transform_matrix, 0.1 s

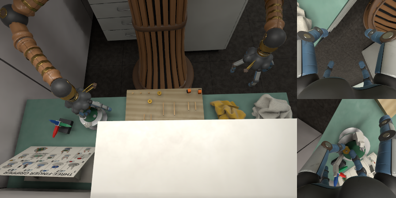R 550 -395 134, 0 0 -100, 99 -11 0, 17, tips 0 -19 178, 124 0 174, 6 18 177, -126 0 172. L 340 499 109, 0 0 -100, -1 -100 0, 150, tips 0 85 179, 85 0 179, 0 -84 179, -84 0 179. Base. Camera 861 50 1125, -33 -10 -94, -1 99 -10
right matrix: 0.106 0.994 0.002 0.550 0.994 -0.106 0.005 -0.395 0.005 0.001 -1.000 0.134; gripper: 0.017; thumb: 0.000 -0.019 0.178; index: 0.124 0.000 0.174; middle: 0.006 0.018 0.177; ring: -0.126 0.000 0.172
left matrix: 1.000 -0.007 0.000 0.340 -0.007 -1.000 -0.001 0.499 0.000 0.001 -1.000 0.109; gripper: 0.150; thumb: 0.000 0.085 0.179; index: 0.085 0.000 0.179; middle: 0.000 -0.084 0.179; ring: -0.084 0.000 0.179
base: 0.000 0.000 0.000

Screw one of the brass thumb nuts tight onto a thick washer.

right matrix: 0.517 0.856 0.003 0.551 0.856 -0.517 0.004 -0.395 0.005 0.000 -1.000 0.134; gripper: 0.002; thumb: 0.001 0.002 0.165; index: 0.121 0.000 0.175; middle: -0.006 -0.011 0.157; ring: -0.121 0.000 0.175
left matrix: 1.000 -0.007 0.001 0.340 -0.007 -1.000 0.000 0.499 0.001 0.000 -1.000 0.109; index: 0.084 0.000 0.179; middle: 0.000 -0.085 0.179; ring: -0.085 0.000 0.179
